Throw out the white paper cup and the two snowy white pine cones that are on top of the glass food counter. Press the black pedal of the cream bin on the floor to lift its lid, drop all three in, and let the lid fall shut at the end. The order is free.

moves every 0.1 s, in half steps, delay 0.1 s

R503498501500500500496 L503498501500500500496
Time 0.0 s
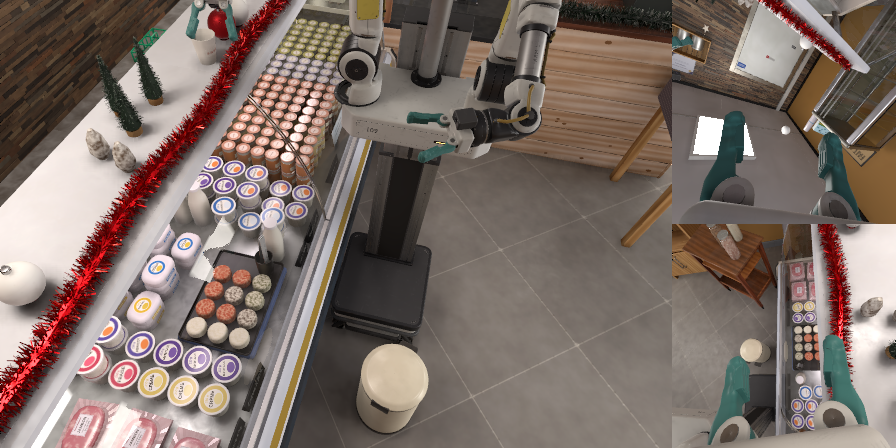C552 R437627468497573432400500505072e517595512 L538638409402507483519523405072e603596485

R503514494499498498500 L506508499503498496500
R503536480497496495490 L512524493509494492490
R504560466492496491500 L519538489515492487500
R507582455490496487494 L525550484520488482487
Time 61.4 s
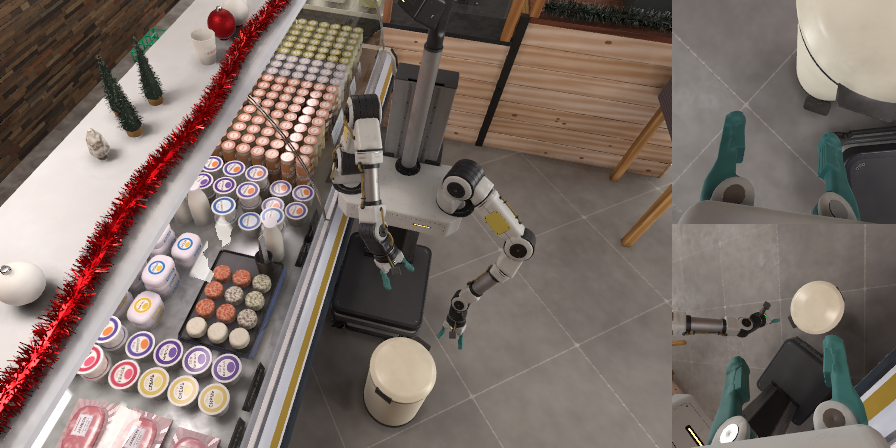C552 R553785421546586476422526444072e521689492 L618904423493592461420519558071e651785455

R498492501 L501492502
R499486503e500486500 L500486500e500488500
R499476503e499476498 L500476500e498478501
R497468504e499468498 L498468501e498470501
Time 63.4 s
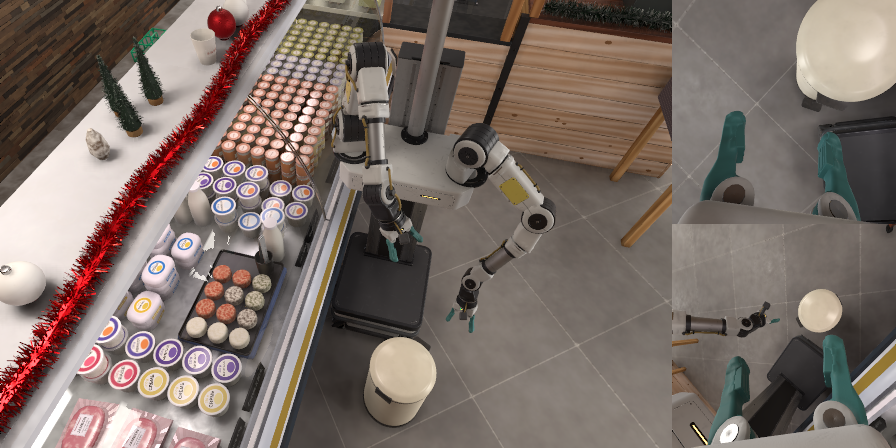C552 R553746421546586476422526444072e521653493 L618866423493592461420519558071e652748455

R497458504e500458500 L498456501e500458500
R497456504e500458500 L501456502e500458500
R499456503e500458500 L501456502e500458500
R499454503e500458500 L498454501e500456500
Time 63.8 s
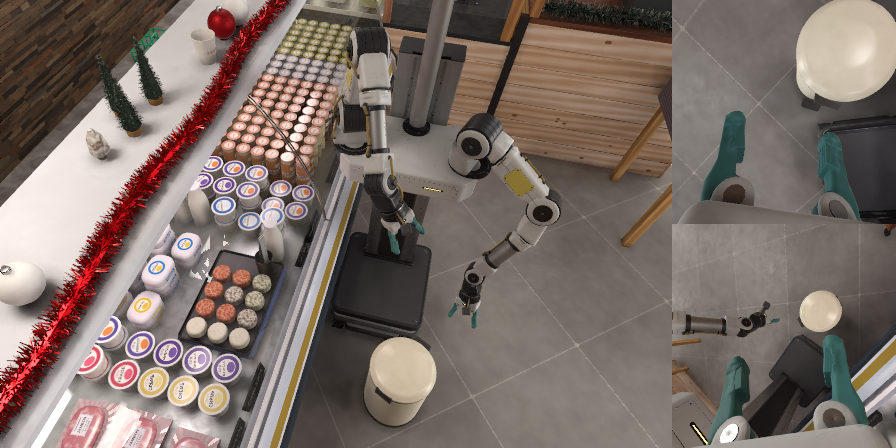C552 R553737421546586476422526444072e521644493 L618857423493592461420519558071e652739455

R499456503e500458500 L498456501e500458500
R497458504e502460499 L498458501e500460500
R497460502e501460497 L499460503e498462501
R499456503e500458500 L499456503e500458500
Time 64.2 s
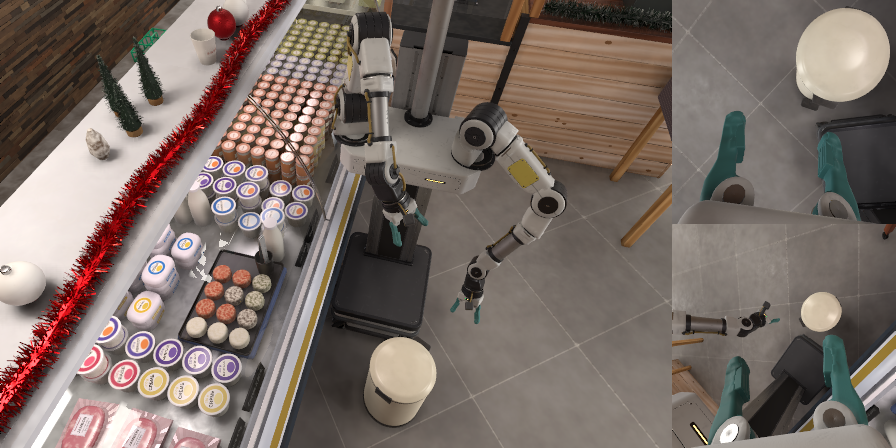C552 R553728421546586476422526444072e521635493 L618848423493592461420519558071e652730455

R499456503e500458500 L499456503e500458500
R499458503e500458500 L498458501e500460500
R499460503e499460498 L498458501e500460500
R497462504e501460497 L498460501e498462501
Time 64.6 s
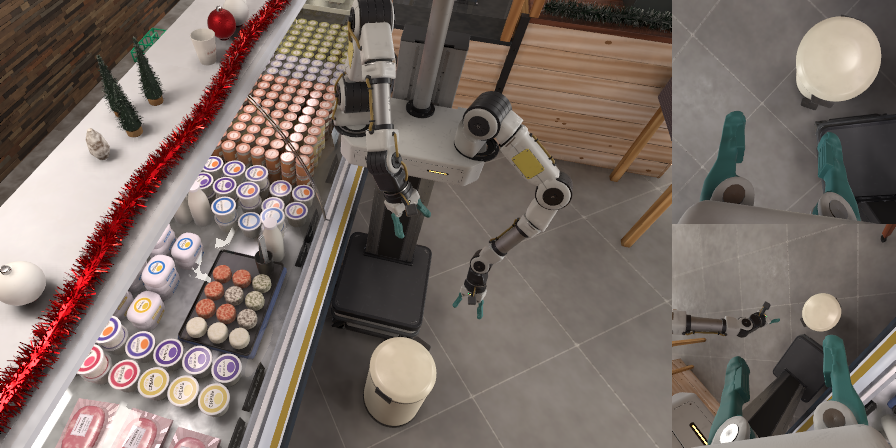C552 R553721421546586476422526444072e521626493 L618840423493592461420519558071e652722455

R497468504e501460493 L501468502e496468505
R499478503e501472493 L499478503e497478504
R499486503e501486497 L499486503e498488501
hold
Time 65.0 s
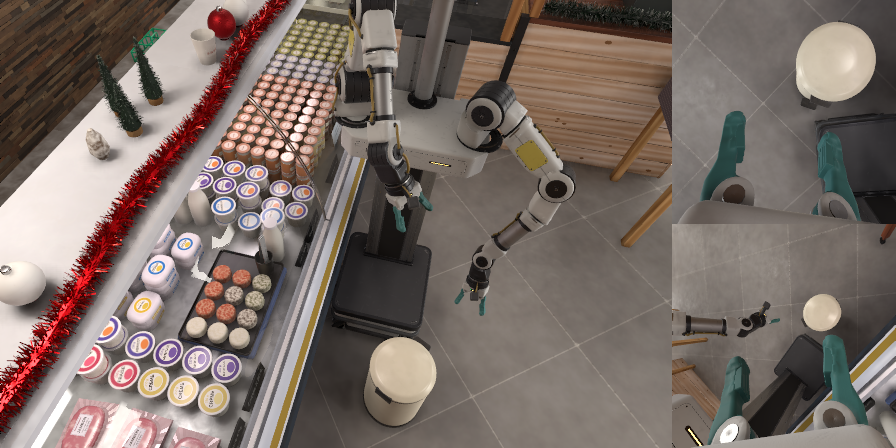C552 R553714421546586476422526444072e521618491 L618834423493592461420519558071e651715456

R497496502
hold
hold
hold
R473492497500508500500
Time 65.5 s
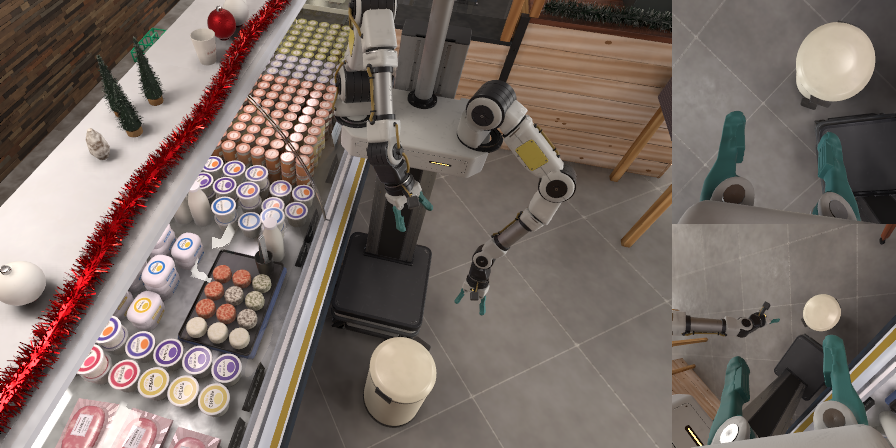C552 R553714420546586476422526444072e521618491 L618833423493592461420519558071e651714455

R443488489500516500500
R414486482500524500500
R395484481499528503500
R389482482499530503500
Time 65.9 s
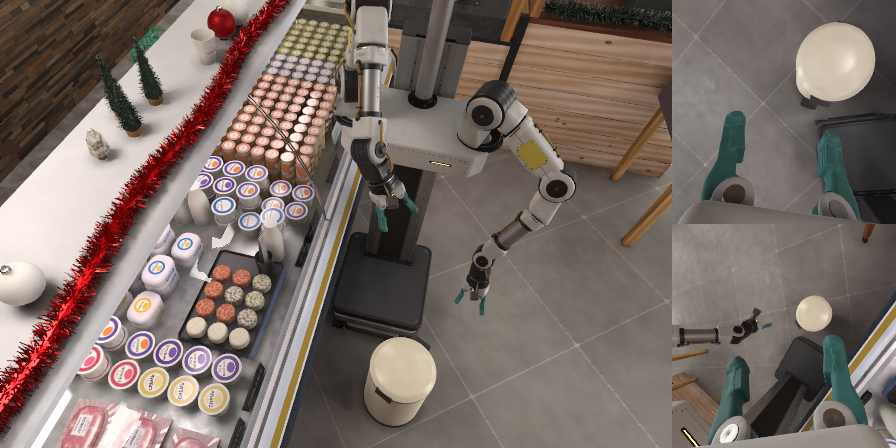C552 R540712417542586471415526455072e520617493 L618833423493592461420519558071e651714455

R390480484498530501500
R389480487497530502500
R386480489497532502500
R386478493497532502500
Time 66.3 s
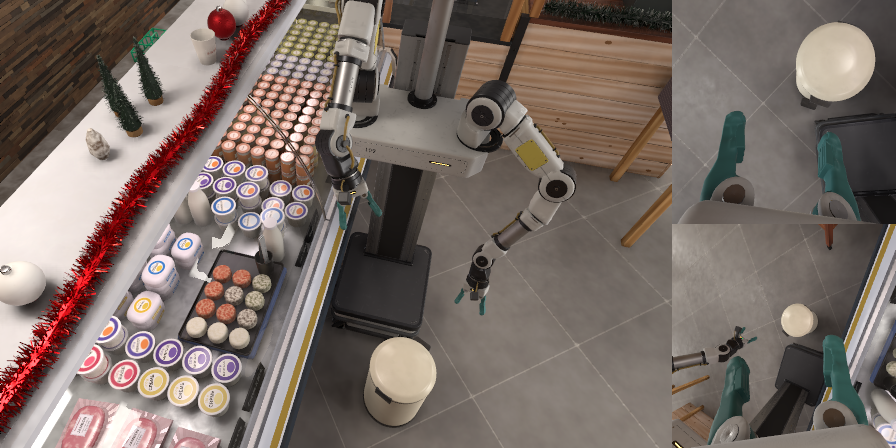C552 R516708413533586461407524474072e516617495 L618833423493592461420519558071e652714455

R388478497497530504500
R387478499497532504500
R388476501497532504500
R388476506497532504500
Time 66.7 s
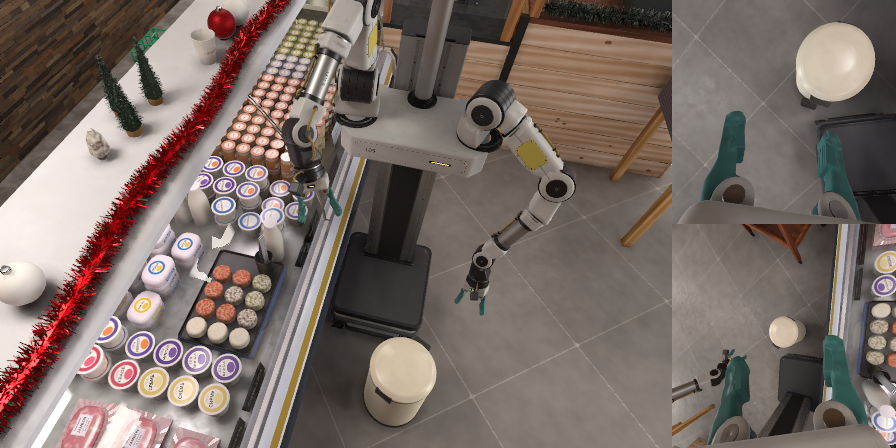C552 R492703412522585453403523496072e513617495 L618833423493592461420519558071e652714455

R389474510497532504500
R388472513496532505500
R390472516496532505500
R389470519497532504500
